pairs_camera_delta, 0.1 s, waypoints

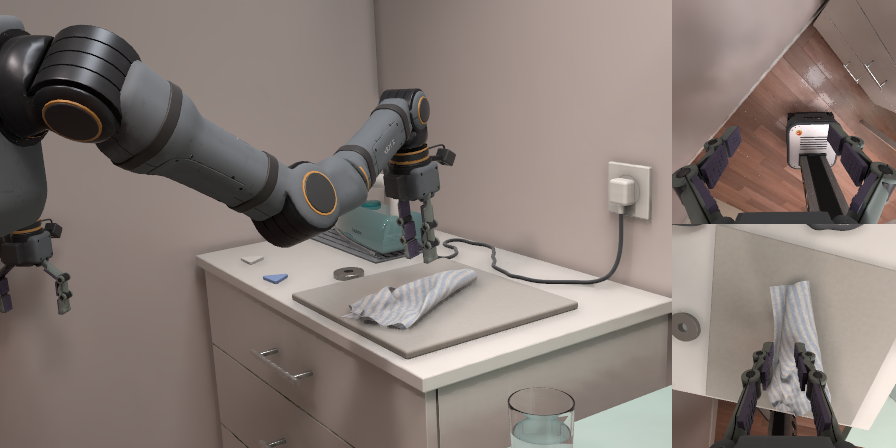R 136 39 1418, 15 93 34, 67 16 -72, 28. L -535 157 1564, 6 97 23, 97 0 -26, 106. Camera 1312, -7 -97 -23

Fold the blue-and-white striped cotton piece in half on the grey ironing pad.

R: position x=+19 y=-2 z=+19 rotation rx=+2.6 ry=+8.2 rz=+1.2 | L: position x=+0 y=-1 z=-1 rotation rx=+0.0 ry=+0.0 rz=-0.1
